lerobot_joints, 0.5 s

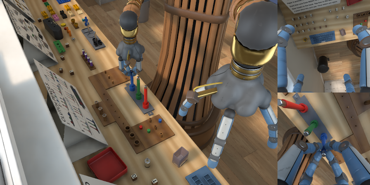R joints -28 -12 10 105 2 -92 132, 431 -141 136, 0 0 -100, -39 -92 0, 15, tips 0 -18 178, 17 -1 179, 1 17 178, -17 0 179. L joints 7 52 3 61 -2 -113 80, 849 359 480, 0 0 -100, 0 -100 0, 195, tips 0 110 179, 110 0 179, 0 -110 179, -110 0 179. Torso joints 633. Camera 1302 361 1020, -61 -33 -72, -45 89 -2
{"right_j1.pos": -28.4, "right_j2.pos": -12.4, "right_j3.pos": 9.9, "right_j4.pos": 104.6, "right_j5.pos": 2.1, "right_j6.pos": -92.1, "right_j7.pos": 131.7, "right_grip.pos": 8, "right_thumb_x.pos": 0.0, "right_thumb_y.pos": -18.0, "right_thumb_z.pos": 178.3, "right_index_x.pos": 17.5, "right_index_y.pos": -0.5, "right_index_z.pos": 178.8, "right_middle_x.pos": 0.8, "right_middle_y.pos": 16.9, "right_middle_z.pos": 178.3, "right_ring_x.pos": -17.2, "right_ring_y.pos": 0.1, "right_ring_z.pos": 178.9, "left_j1.pos": 7.4, "left_j2.pos": 51.5, "left_j3.pos": 2.6, "left_j4.pos": 61.3, "left_j5.pos": -2.3, "left_j6.pos": -112.7, "left_j7.pos": 80.1, "left_grip.pos": 100, "left_thumb_x.pos": 0.0, "left_thumb_y.pos": 109.8, "left_thumb_z.pos": 178.8, "left_index_x.pos": 109.8, "left_index_y.pos": 0.0, "left_index_z.pos": 178.8, "left_middle_x.pos": 0.0, "left_middle_y.pos": -109.8, "left_middle_z.pos": 178.8, "left_ring_x.pos": -109.8, "left_ring_y.pos": 0.0, "left_ring_z.pos": 178.8, "t1.pos": 632.5}

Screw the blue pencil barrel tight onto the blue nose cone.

{"right_j1.pos": -37.5, "right_j2.pos": -12.9, "right_j3.pos": 17.0, "right_j4.pos": 104.6, "right_j5.pos": 3.6, "right_j6.pos": -92.1, "right_j7.pos": 78.2, "right_grip.pos": 9, "right_thumb_x.pos": 0.0, "right_thumb_y.pos": -19.0, "right_thumb_z.pos": 178.3, "right_index_x.pos": 18.6, "right_index_y.pos": -0.5, "right_index_z.pos": 178.8, "right_middle_x.pos": -0.2, "right_middle_y.pos": 19.1, "right_middle_z.pos": 178.4, "right_ring_x.pos": -19.3, "right_ring_y.pos": 0.1, "right_ring_z.pos": 178.9, "left_j1.pos": 7.4, "left_j2.pos": 51.5, "left_j3.pos": 2.6, "left_j4.pos": 61.3, "left_j5.pos": -2.3, "left_j6.pos": -112.7, "left_j7.pos": 80.1, "left_grip.pos": 100, "left_thumb_x.pos": 0.0, "left_thumb_y.pos": 109.8, "left_thumb_z.pos": 178.8, "left_index_x.pos": 109.9, "left_index_y.pos": 0.0, "left_index_z.pos": 178.8, "left_middle_x.pos": 0.0, "left_middle_y.pos": -109.9, "left_middle_z.pos": 178.8, "left_ring_x.pos": -109.8, "left_ring_y.pos": 0.0, "left_ring_z.pos": 178.8, "t1.pos": 632.5}
